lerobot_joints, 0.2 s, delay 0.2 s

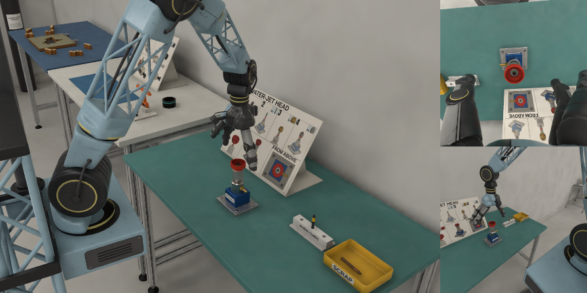R joints 21 24 44 119 -24 46 -52, 583 151 1015, 0 0 -100, 0 100 0, 152, tips 0 -93 176, 30 124 157, 0 91 178, -30 124 157. Torso joints 505. Camera -50 -953 1734, 40 78 -48, 89 -46 0
{"j1.pos": 20.5, "j2.pos": 24.5, "j3.pos": 44.1, "j4.pos": 118.8, "j5.pos": -24.0, "j6.pos": 45.6, "j7.pos": -52.0, "grip.pos": 100, "thumb_x.pos": 0.0, "thumb_y.pos": -92.9, "thumb_z.pos": 175.9, "index_x.pos": 30.3, "index_y.pos": 124.4, "index_z.pos": 157.1, "middle_x.pos": 0.0, "middle_y.pos": 90.8, "middle_z.pos": 177.7, "ring_x.pos": -30.3, "ring_y.pos": 124.3, "ring_z.pos": 157.1, "t1.pos": 504.7}

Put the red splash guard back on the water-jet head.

{"j1.pos": 26.3, "j2.pos": 16.7, "j3.pos": 50.0, "j4.pos": 120.1, "j5.pos": -16.8, "j6.pos": 50.3, "j7.pos": -56.8, "grip.pos": 100, "thumb_x.pos": 0.0, "thumb_y.pos": -92.7, "thumb_z.pos": 176.0, "index_x.pos": 30.3, "index_y.pos": 123.8, "index_z.pos": 157.5, "middle_x.pos": 0.0, "middle_y.pos": 90.1, "middle_z.pos": 177.8, "ring_x.pos": -30.3, "ring_y.pos": 123.7, "ring_z.pos": 157.6, "t1.pos": 505.0}
